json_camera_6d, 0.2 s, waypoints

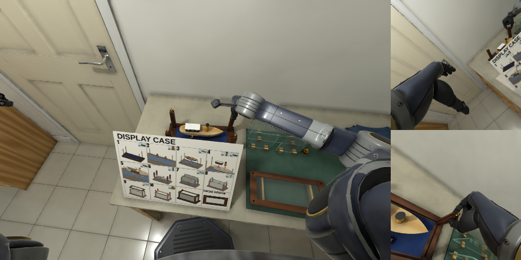R 166 -65 747, 1 51 86, 13 -85 50, 6, tips 15 31 124, 16 60 126, 6 44 66, -10 42 58, -22 41 53. L -453 -13 369, 8 38 92, -36 87 -33, 96, tips 15 12 123, 21 -106 124, 4 -106 125, -13 -107 122, -28 -104 102. Base. Head -9 56. Camera 1533, 0 -55 -83
{"right": {"position": [0.166, -0.065, 0.747], "rotation": [-0.992, -0.102, 0.077, 0.127, -0.854, 0.505], "gripper": 0.006, "thumb": [0.015, 0.031, 0.124], "index": [0.016, 0.060, 0.126], "middle": [0.006, 0.044, 0.066], "ring": [-0.010, 0.042, 0.058], "little": [-0.022, 0.041, 0.053]}, "left": {"position": [-0.453, -0.013, 0.369], "rotation": [0.929, 0.308, -0.204, -0.361, 0.874, -0.325], "gripper": 0.096, "thumb": [0.015, 0.012, 0.123], "index": [0.021, -0.106, 0.124], "middle": [0.004, -0.106, 0.125], "ring": [-0.013, -0.107, 0.122], "little": [-0.028, -0.104, 0.102]}, "base": [0.000, 0.000, 0.000], "head": [-0.149, 0.986]}

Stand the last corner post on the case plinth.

{"right": {"position": [0.166, -0.065, 0.747], "rotation": [-0.989, -0.115, 0.088, 0.144, -0.852, 0.503], "gripper": 0.000, "thumb": [0.015, 0.036, 0.123], "index": [0.017, 0.052, 0.124], "middle": [0.007, 0.044, 0.065], "ring": [-0.010, 0.041, 0.059], "little": [-0.021, 0.040, 0.054]}, "left": {"position": [-0.454, -0.013, 0.369], "rotation": [0.930, 0.308, -0.200, -0.360, 0.873, -0.329], "gripper": 0.096, "thumb": [0.015, 0.012, 0.123], "index": [0.021, -0.106, 0.124], "middle": [0.004, -0.106, 0.125], "ring": [-0.013, -0.107, 0.122], "little": [-0.028, -0.104, 0.102]}, "base": [0.000, 0.000, 0.000], "head": [-0.146, 0.982]}
